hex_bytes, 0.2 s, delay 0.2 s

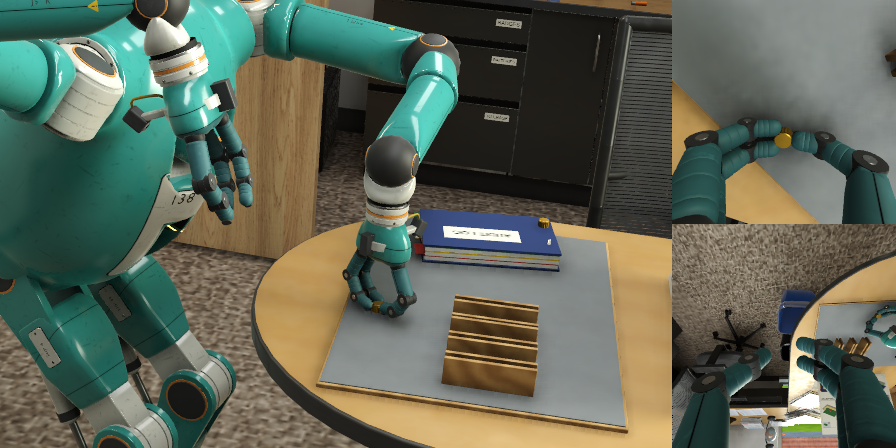R -87 488 1144, 36 93 -8, 18 1 98, 27, tips 0 -23 146, 12 21 147, -12 21 147. L 111 776 1447, 0 100 0, 66 0 -75, 9, tips 0 15 128, 12 -11 130, -12 -12 130. Base. Camera 1521, 3 40 91, 100 -6 0

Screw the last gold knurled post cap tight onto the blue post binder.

800800800800800800C9F80080080080080080080080080080F8076F27FC7FE790FFF800800800800800800800800800800800800
